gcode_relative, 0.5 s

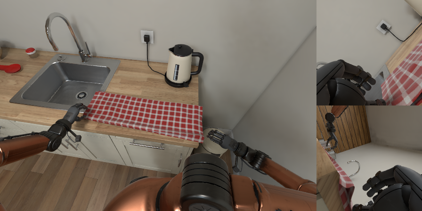R 152 -439 20, 86 15 -49, 40 42 81, 26, tips 13 20 104, 17 59 105, 3 57 105, -10 56 102. L 625 4 56, 42 -48 -77, -51 58 -64, 28, tips 13 -19 104, 17 -60 105, 3 -59 105, -10 -58 102. Head -36 52. Camera 41 -43 687, 50 -36 -79, -59 -81 0

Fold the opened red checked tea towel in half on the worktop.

T1 G91 G1 X60.3 Y-82.6 Z-0.1 A0.5 B0.6 C0.0 S22.7
T1 M100 (index) 0.1 -0.7 1.0
T1 M100 (ring) 0.4 1.0 -0.8
T2 G91 G1 X-10.7 Y-8.4 Z40.0 A10.3 B8.4 C-14.3 S26.2
T2 M100 (thumb) 0.2 -1.2 -0.2
T2 M100 (index) 0.2 1.0 0.0
